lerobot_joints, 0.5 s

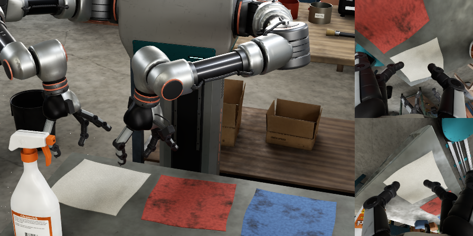R joints 102 36 -109 89 -73 71 83, 571 -144 869, 1 18 -98, -82 57 9, 52, tips 0 -41 145, 23 102 129, 0 29 147, -23 102 129. L joints 99 20 -101 70 -71 78 12, 616 48 899, -2 -18 -98, 82 -57 9, 52, tips 0 40 145, 23 -99 132, 0 -29 147, -23 -99 132. Torso joints 574. Camera 1758 457 1604, -86 -23 -45, -27 96 1
{"right_j1.pos": 102.4, "right_j2.pos": 36.2, "right_j3.pos": -108.9, "right_j4.pos": 88.8, "right_j5.pos": -73.2, "right_j6.pos": 70.6, "right_j7.pos": 83.2, "right_grip.pos": 41, "right_thumb_x.pos": 0.0, "right_thumb_y.pos": -40.7, "right_thumb_z.pos": 145.4, "right_index_x.pos": 23.0, "right_index_y.pos": 102.3, "right_index_z.pos": 128.8, "right_middle_x.pos": 0.0, "right_middle_y.pos": 28.9, "right_middle_z.pos": 146.6, "right_ring_x.pos": -23.0, "right_ring_y.pos": 102.3, "right_ring_z.pos": 128.8, "left_j1.pos": 98.9, "left_j2.pos": 20.0, "left_j3.pos": -101.4, "left_j4.pos": 69.7, "left_j5.pos": -71.3, "left_j6.pos": 78.3, "left_j7.pos": 12.3, "left_grip.pos": 41, "left_thumb_x.pos": 0.0, "left_thumb_y.pos": 40.3, "left_thumb_z.pos": 145.1, "left_index_x.pos": 23.0, "left_index_y.pos": -99.0, "left_index_z.pos": 132.3, "left_middle_x.pos": 0.0, "left_middle_y.pos": -29.5, "left_middle_z.pos": 146.7, "left_ring_x.pos": -23.0, "left_ring_y.pos": -99.0, "left_ring_z.pos": 132.4, "t1.pos": 573.5}

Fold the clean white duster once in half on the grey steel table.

{"right_j1.pos": 97.4, "right_j2.pos": 35.7, "right_j3.pos": -107.3, "right_j4.pos": 85.3, "right_j5.pos": -73.6, "right_j6.pos": 66.1, "right_j7.pos": 59.1, "right_grip.pos": 29, "right_thumb_x.pos": 0.0, "right_thumb_y.pos": -28.4, "right_thumb_z.pos": 144.2, "right_index_x.pos": 23.0, "right_index_y.pos": 103.3, "right_index_z.pos": 128.8, "right_middle_x.pos": 0.0, "right_middle_y.pos": 22.5, "right_middle_z.pos": 145.0, "right_ring_x.pos": -23.0, "right_ring_y.pos": 103.3, "right_ring_z.pos": 128.8, "left_j1.pos": 94.2, "left_j2.pos": 18.3, "left_j3.pos": -102.9, "left_j4.pos": 70.4, "left_j5.pos": -71.4, "left_j6.pos": 70.4, "left_j7.pos": 34.1, "left_grip.pos": 32, "left_thumb_x.pos": 0.0, "left_thumb_y.pos": 30.7, "left_thumb_z.pos": 145.0, "left_index_x.pos": 23.0, "left_index_y.pos": -103.0, "left_index_z.pos": 129.4, "left_middle_x.pos": 0.0, "left_middle_y.pos": -27.3, "left_middle_z.pos": 146.7, "left_ring_x.pos": -23.0, "left_ring_y.pos": -103.0, "left_ring_z.pos": 129.4, "t1.pos": 572.4}
